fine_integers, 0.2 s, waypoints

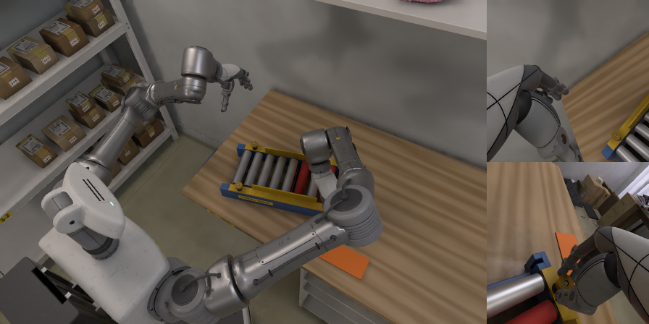R 587 -318 97, 0 0 -100, -56 -83 0, 18, tips 16 32 134, 26 66 136, 5 67 135, -11 46 60. L 641 68 348, 0 0 -100, -100 0 0, 104, tips 9 10 133, 25 -112 135, 7 -113 135, -11 -113 131. Base. Camera 59 -505 1103, 41 43 -80, 59 -80 -12
58705,-31803,9667,30039,-9194,-2,1800,1555,3212,13389,2640,6587,13561,535,6677,13476,-1079,4621,6002,64076,6823,34812,22211,-22210,-48,10370,877,990,13309,2491,-11246,13485,652,-11255,13531,-1135,-11322,13129,0,0,0

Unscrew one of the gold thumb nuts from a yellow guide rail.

58743,-31864,9783,31387,1255,2,320,1853,6147,12276,2315,5056,13015,607,5514,12956,-1076,4602,6024,64029,6737,34793,22215,-22220,-33,10370,877,990,13309,2491,-11246,13485,652,-11255,13531,-1135,-11322,13129,-2,-3,-1
